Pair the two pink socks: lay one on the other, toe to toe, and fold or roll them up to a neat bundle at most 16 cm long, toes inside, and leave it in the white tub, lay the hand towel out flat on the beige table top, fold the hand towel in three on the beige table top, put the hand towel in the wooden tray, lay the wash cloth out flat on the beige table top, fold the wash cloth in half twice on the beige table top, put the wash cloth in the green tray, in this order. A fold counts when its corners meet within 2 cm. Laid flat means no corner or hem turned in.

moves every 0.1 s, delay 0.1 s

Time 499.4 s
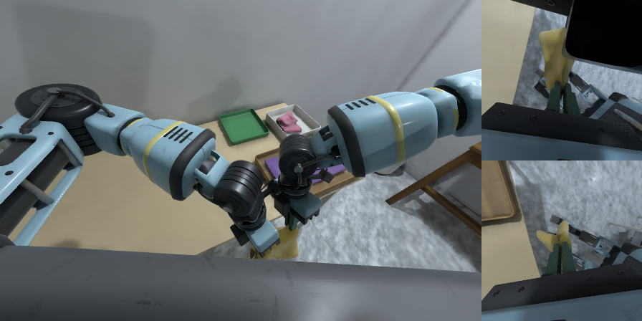C552 R533618280511594467551466421004e592525290 L513617267525594476551466421008e427548303 E503552

R498529506 L497529506e498515499
R496527507 L496527508
R494525508 L495524509
R492521511 L493520510
R491518513 L492517511
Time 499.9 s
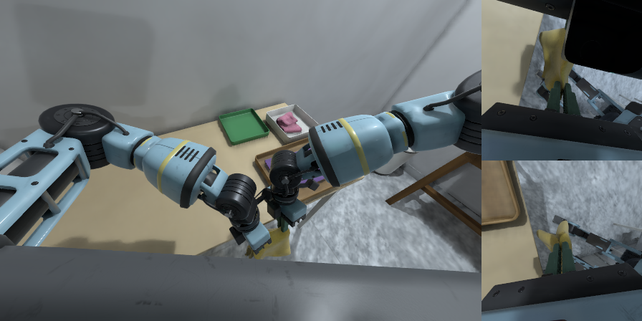C552 R530633284511594467551466421004e586537294 L511633271526594476551466421008e425558302 E503552

R490513514 L491514513
R489510514 L490510515
R488506515 L490506517
R489504515 L490503518
R489502517 L490502516
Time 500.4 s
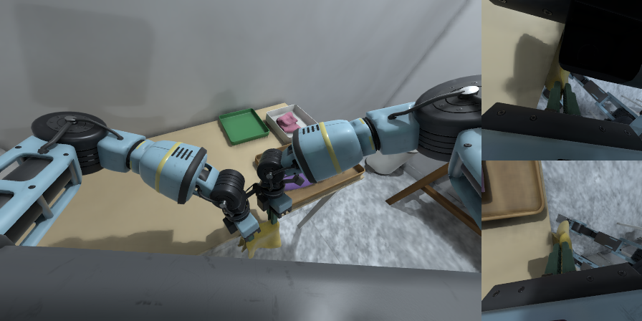C552 R524638292511594467551466421004e580542296 L505638279526594476550466421008e419560301 E503552

R489502517 L490501516
R489501517 L490501516e491496498
R490500517 L489501516
R490500515 L489501516
R490500514 L489502515
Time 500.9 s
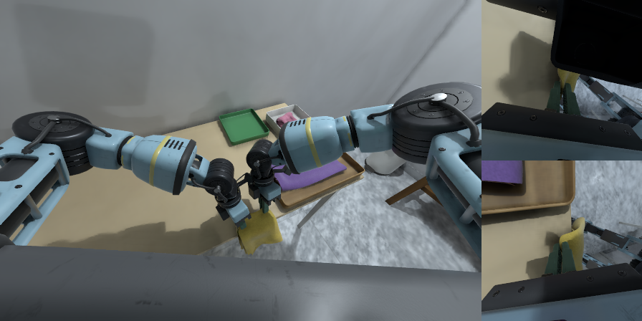C552 R519639300511594467551466421004e574545297 L500638287526594476550466421008e415559300 E503552

R492499514 L490502514
R493500513 L492501512
R495500510 L494501510
R496500507 L495501508
hold
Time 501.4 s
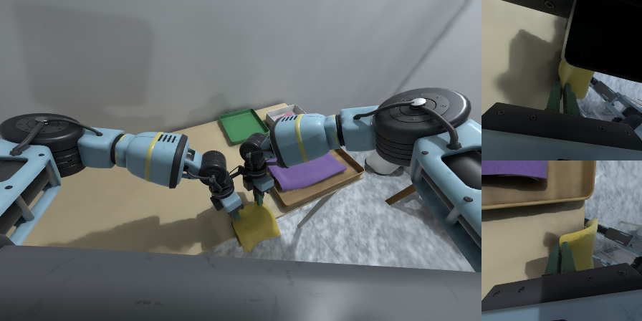C552 R515639307511594467551466421004e569547298 L495639294526593476550465421008e410559299 E503552

hold
L500500500
R501500501
hold
hold
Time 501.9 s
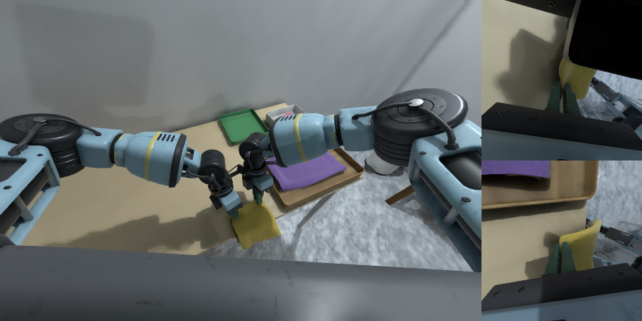C552 R515639307511594467551466421004e569547298 L495639295526594476550466421008e410559299 E503552

hold
hold
hold
hold
hold
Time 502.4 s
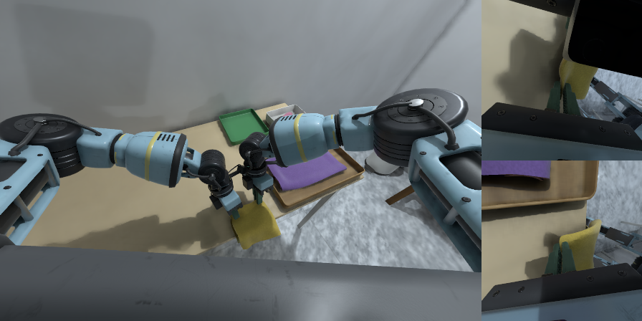C552 R515639307511594467551466421004e569547298 L495639295526594476550466421008e410559299 E503552

hold
hold
hold
hold
hold
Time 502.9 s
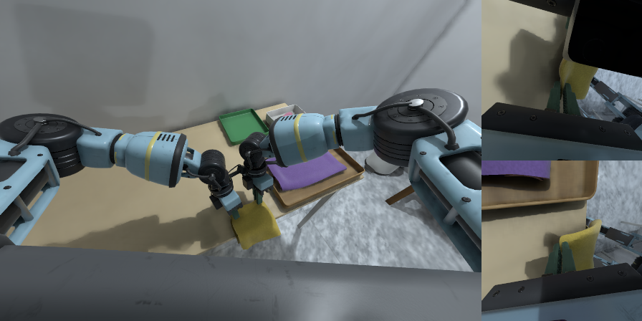C552 R515639307511594467551466421004e569547298 L495639295526594476550466421008e410559299 E503552

R498500504 L498501504
R496500507 L496501508
R494500509 L494501510
R493500510 L494501510
R493500511 L493501511
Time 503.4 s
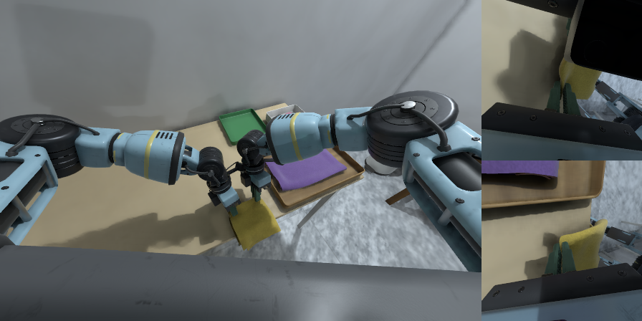C552 R513639311511594467551466421004e566549298 L493639298526593476550465421008e409559298 E503552

R493500512 L493500511
R492500513 L493501512
R493500513 L493502512
R493500512 L493502511500499500500
R493501512500499500500 L493501511500498500500
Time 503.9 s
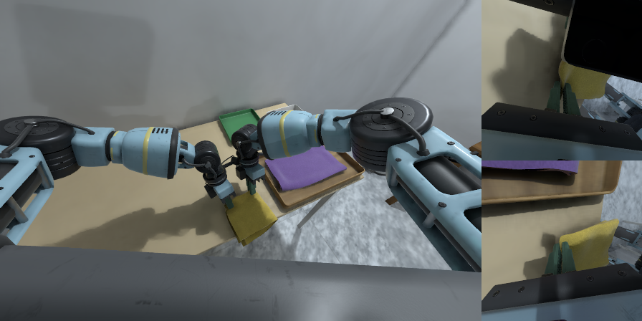C552 R509639318511594467551466421004e560552298 L489639305526593476551465421008e406559297 E503552

R492501512500497500500 L492500511501498501500e497496500
R492501513501497500500 L493500511501498501500
R492500513501497500500 L493501510501496500500
R492500513500496500500 L493502510500495500500
R492501512500496500500 L494502509500496500500
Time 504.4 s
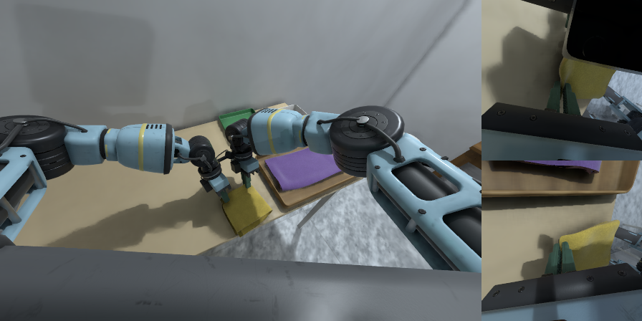C552 R505639324513594467555466424004e553554297 L486639310527594477555466424008e404558297 E503552

R492501511501496500500 L494501510501496500500
R493501511501496500500 L495502510501496501500
R494501510500496500500 L496503508500496501500
R495501509500497500500 L497502506
R496501507 L496501505501498500500
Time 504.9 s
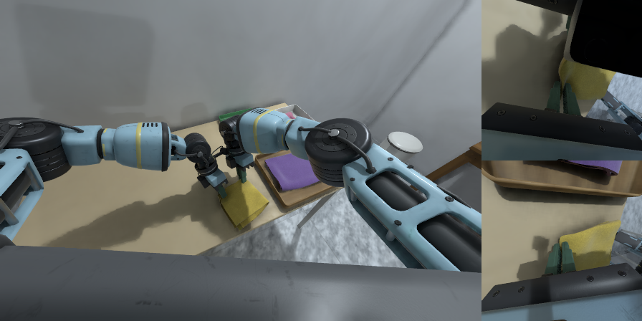C552 R501639330515594468561466428004e541560294 L483640314529593479560465428008e403559296 E503552

R498501504
L499502501
R500500500500499500500
hold
hold
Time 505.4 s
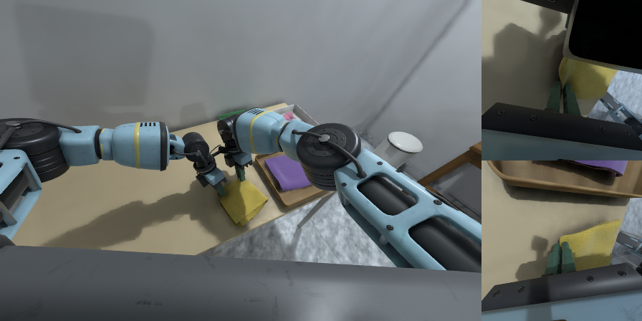C552 R500639331515594469561466429004e539561294 L482640315529593480561465429008e402559295 E503552

R500500501
hold
Re502505499
hold
Re504509499
hold
R500501502e500507499 L499502501
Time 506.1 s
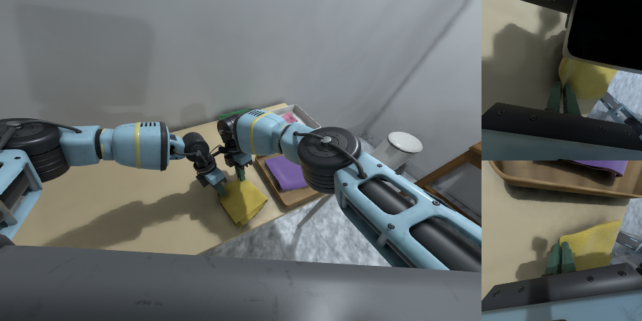C552 R500640331515594469561466429004e540563293 L482640315529593480561465429008e402559295 E503552

R498500503500499500500 L498502502500499501500
R497500503500498500500 L498501503500498501500
R497499505 L497500503
R497501505500498500500 L497501503500498500500
R497501504500498500514 L498502503500498500507
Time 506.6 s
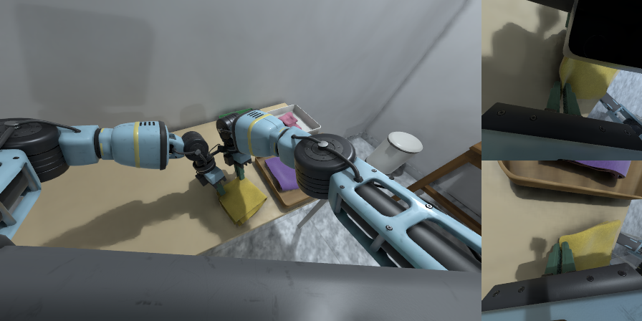C552 R499639332516594469563466430004e535566291 L481639316530593480562465430008e401559295 E503552

R498501503501499500510 L498502503501499501500
R498501503503500501511 L498502503502500502508
R497501504504500503500 L498501503503500503500
R497500504504500504509 L498500503504500504508
R497501504504500504500 L498499503505500504500
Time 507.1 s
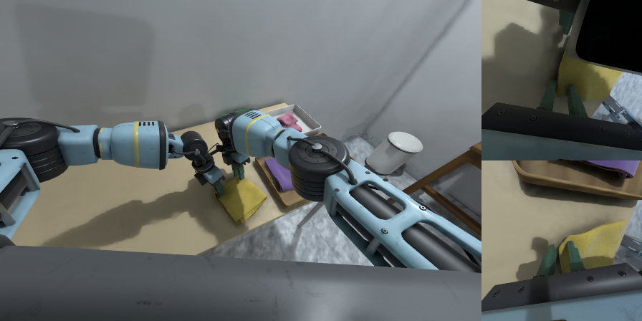C552 R498640334514595473564471429029e537565292 L480640318527595484565470430030e402557295 E503552

R497501504504500504508 L497500503505500504508
R497500503504500504500 L497500503504500504500e504491503
R497499503504500504508 L497499504504500504508
R497500503504500504500 L497499504504500504500
R496500503504500504509 L497499504504500504508
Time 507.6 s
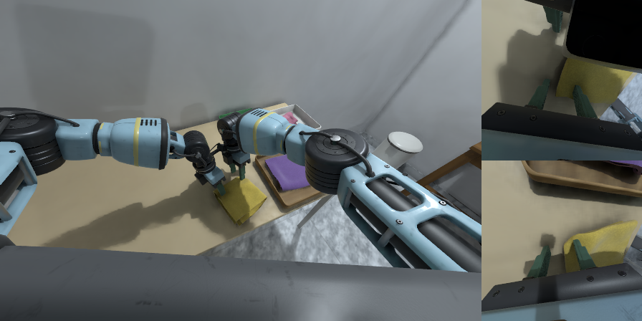C552 R496640336507598480566481428046e544563294 L478640320519598492566481428047e403553297 E503552

R497500503504500504500 L497499504504500504500
R497499503504500504500 L497499503504500504500
R499497502503500503500 L498497502503500502500
R500494501 L500494501
R500490500 L500491500
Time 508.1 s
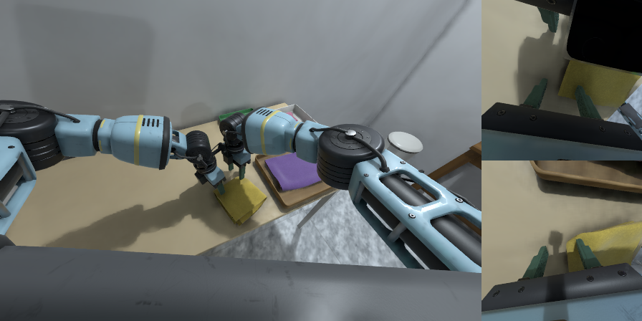C552 R495639337500599487567490427055e550561296 L477639321514599498567489427055e404551297 E503552

R500487500 L500488500
R500486500 L499486500
R499485501 L499486499
R499487501 L500488499
R499490500 L501491500
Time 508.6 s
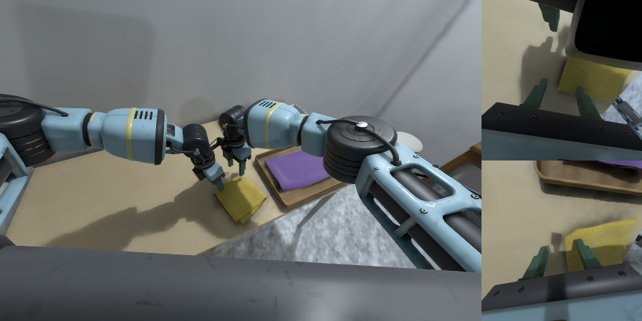C552 R494632338500599487567490427055e551558297 L477632321514599498567489427055e403548297 E503552

L501495500
R500498500 L500498500
hold
hold
L501500498500498501500
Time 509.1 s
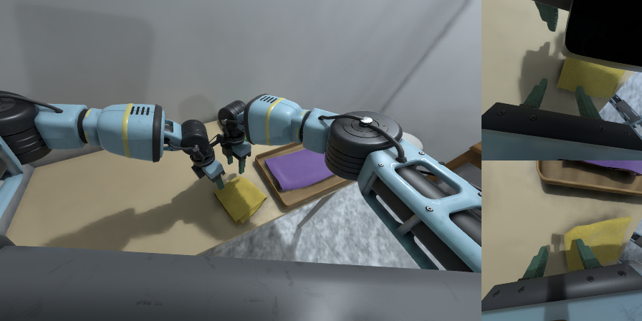C552 R494630338500599487567490427055e551556297 L477630321514599498567489427055e403547296 E503552

L503500496500497501500
L506501493500494501500
L508503491499490501500
L510503487499487502500
L512502485499485502496
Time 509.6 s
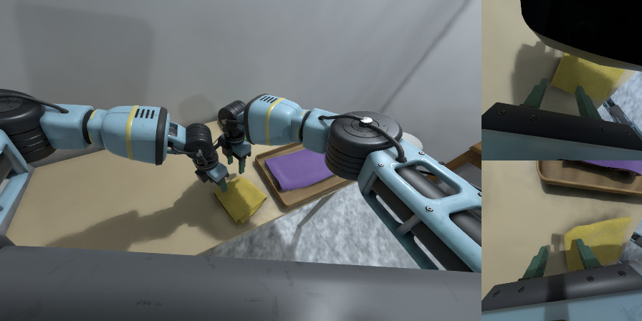C552 R494630338500599487567490427055e551556297 L480631318512599499576490436055e404547297 E503552

L513502484499484502500
L513502482499483502500e514497505
L513502483499482502500
L514501483499482502500
L513502482499483502500
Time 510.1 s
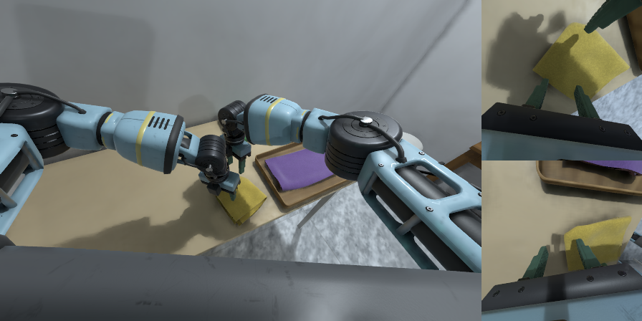C552 R494629338500599486567490427055e551556297 L488632308508600501594493467051e413546300 E503552

L512503481499483503496
L512503482499483503500
L514502482499483502500
L513502483499483502500
L511503484499483502500
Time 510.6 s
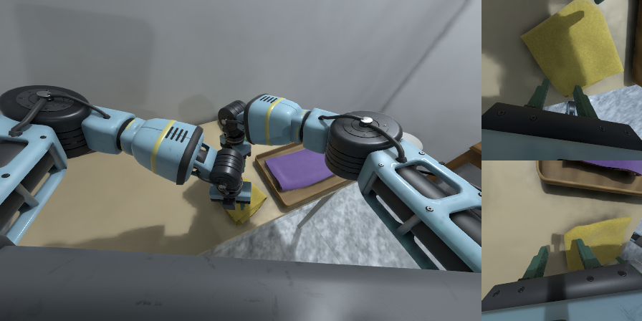C552 R494629338500599487567490427055e551556297 L494633299503600501600497495047e420548302 E503552

L510502486500486502500
L508501489500489501500
L505501493499493501500
L503501495499496501500
L502500498500498500500
